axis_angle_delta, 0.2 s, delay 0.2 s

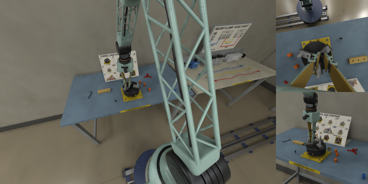R 696 121 147, 0 0 -100, 30 96 0, 19. Camera 56 190 745, 65 -17 -74, -26 -97 0

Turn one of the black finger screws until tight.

position: 0.0 -0.1 0.0; rotation: 0.00 0.01 -1.00 6.9; gripper: 0.0
